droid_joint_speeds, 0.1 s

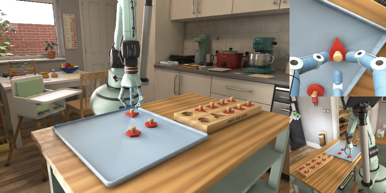R joints 25 7 139 7 27 -115, 267 -128 937, 0 0 -100, 10 100 0, 34, tips 0 -25 146, 22 12 146, -22 13 146. Torso joints 280. Base. Camera 1022 -637 1224, -76 59 -26, 61 79 0

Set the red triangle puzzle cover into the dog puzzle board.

[-0.01, 0.10, 0.04, 0.04, -0.15, -0.03, 0.76, 0.000, 0.000, 0.000, 0.000, 0.000, 0.000, 0.000, 0.000, 0.000, 0.000, 0.000, 0.000, 0.00]
